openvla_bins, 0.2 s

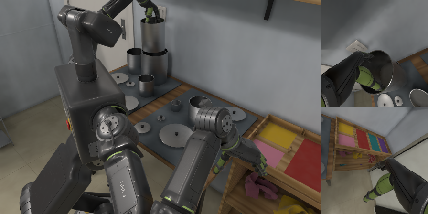R 214 172 691, -2 81 59, 98 -9 16, 96, tips 15 -12 123, 21 106 124, 4 106 125, -13 107 122, -28 104 102. L -48 -468 1371, -2 81 58, -57 47 -68, 96, tips 16 4 125, 23 -111 122, 4 -104 127, -10 -40 66, -22 -39 60. Base. Camera 1611, 2 -81 -59

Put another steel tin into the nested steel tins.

128 128 128 128 128 128 255 128 128 128 128 128 128 128 128 128 128 128 128 128 128 128 135 124 141 128 128 128 255 128 128 128 128 128 128 128 128 128 128 128 128 128 128 128 128 128 128
